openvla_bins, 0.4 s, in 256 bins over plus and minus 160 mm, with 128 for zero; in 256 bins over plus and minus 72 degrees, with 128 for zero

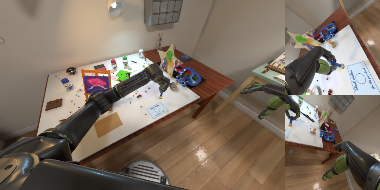R 467 35 404, 1 53 85, -1 -85 53, 96, tips 15 -12 123, 21 106 124, 4 106 125, -13 107 122, -28 104 102. L 134 -30 648, -5 63 77, -73 51 -46, 6, tips 14 -37 124, 24 -59 125, 6 -58 125, -10 -43 56, -22 -41 51. Base. Head 10 48. Camera 591, 0 -67 -74

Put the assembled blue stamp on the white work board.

128 128 128 128 128 128 255 128 128 128 128 128 128 128 128 128 128 128 128 128 128 128 177 129 154 129 125 126 0 128 128 128 128 128 128 128 128 128 128 128 128 128 128 128 128 128 128 128 128
